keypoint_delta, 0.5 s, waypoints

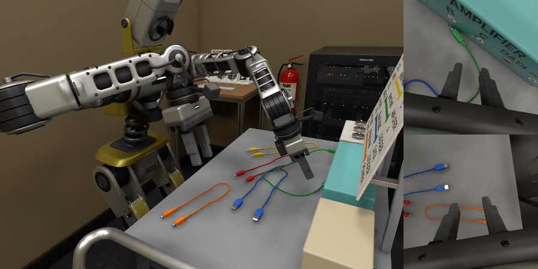R -8 264 547, 25 96 -15, -51 0 -86, 36. L 279 379 672, 46 89 -5, -11 0 -99, 28. Base. Camera 1292, -1 37 93, 100 3 0

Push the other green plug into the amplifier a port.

R500500500 L503536476501501500501501500 B500500500
